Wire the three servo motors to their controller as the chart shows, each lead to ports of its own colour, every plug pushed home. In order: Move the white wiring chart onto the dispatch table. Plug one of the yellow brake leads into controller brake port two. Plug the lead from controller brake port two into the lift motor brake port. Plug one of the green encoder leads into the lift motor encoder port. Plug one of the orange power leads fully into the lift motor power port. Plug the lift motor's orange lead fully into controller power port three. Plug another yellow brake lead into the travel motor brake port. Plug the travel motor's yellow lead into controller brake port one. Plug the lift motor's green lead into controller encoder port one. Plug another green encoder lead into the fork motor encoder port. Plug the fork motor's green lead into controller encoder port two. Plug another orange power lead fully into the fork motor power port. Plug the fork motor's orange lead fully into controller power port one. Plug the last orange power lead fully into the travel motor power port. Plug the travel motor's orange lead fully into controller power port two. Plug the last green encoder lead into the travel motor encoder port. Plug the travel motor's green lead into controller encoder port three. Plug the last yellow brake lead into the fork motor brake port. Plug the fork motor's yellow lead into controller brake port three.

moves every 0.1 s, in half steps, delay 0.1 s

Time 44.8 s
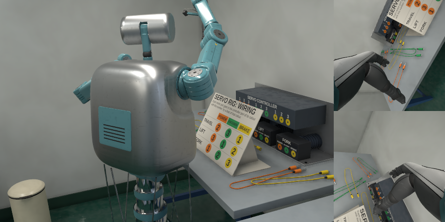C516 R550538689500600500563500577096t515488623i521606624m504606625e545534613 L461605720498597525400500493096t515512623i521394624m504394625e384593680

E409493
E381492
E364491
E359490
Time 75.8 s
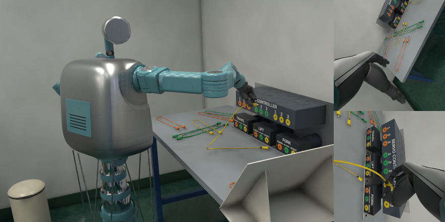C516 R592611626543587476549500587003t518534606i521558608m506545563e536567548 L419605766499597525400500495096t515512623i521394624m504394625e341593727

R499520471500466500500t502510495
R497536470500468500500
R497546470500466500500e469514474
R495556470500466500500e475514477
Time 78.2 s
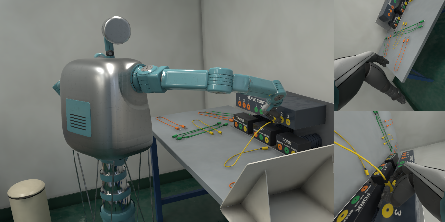C516 R614630619547587517467500594003t520533607i518558608m506545563e543566557 L419605766499597525400500495096t515512623i521394624m504394625e341593727

R507500504495482513500
R507504506494478517500
R510500509494482515500e527516568
R513500507496490509500
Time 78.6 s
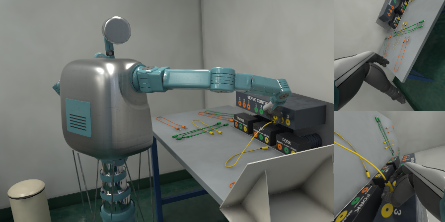C516 R615630619538591519458499591003t520533607i518558608m506545563e546567565 L419605766499597525400500495096t515512623i521394624m504394625e341593728

R515502506
hold
R505500503500500500500
R506500501
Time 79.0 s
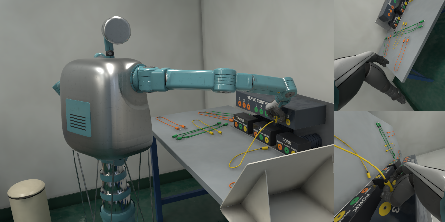C516 R617630620533592518453499589003t521533607i518558608m506545563e549570574 L419605766499597525400500495096t515512623i521394624m504394625e341593727

hold
Rt498510495i502490495
R504500501
Rt498512494i502488494
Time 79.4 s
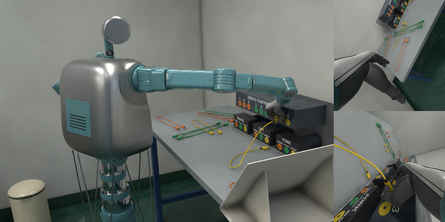C516 R617630620533593519453499588003t521533607i518558607m506545563e549570575 L419605766499597525400500495096t515512623i521394624m504394625e341593727

Rt498516491i503485490
Rt499517491i504484490e499514498
hold
Re497518497
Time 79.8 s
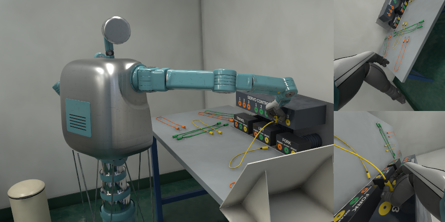C516 R617630620533593519453499588003t521533607i518558608m506545563e549571575 L419605766499597525400500495096t515512623i521394624m504394625e341593727

hold
Re500518502
hold
Re498520501
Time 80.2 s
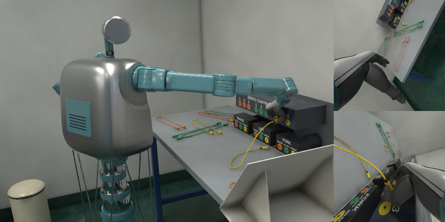C516 R617630620533593519453499588003t521534607i518558608m506545563e549574574 L419605766499597525400500495096t515512623i521394624m504394625e341593727

hold
Rt498517490e497520503
Re497522505
hold
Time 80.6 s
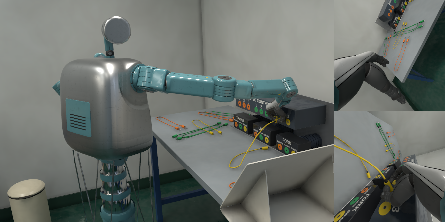C516 R617630620533593519453499588003t521534607i518558608m506545563e548579574 L419605766499597525400500495096t515512623i521394624m504394625e341593727

R503498503e497516505
Re498522510
Re497524512
Re497520512
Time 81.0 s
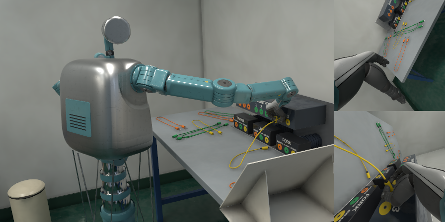C516 R617630620533593519453499588003t521534607i518558608m506545563e548582575 L419605766499597525400500495096t515512623i521394624m504394625e341593727

Re499518514
Re498518516
Re498518516
Re498518518
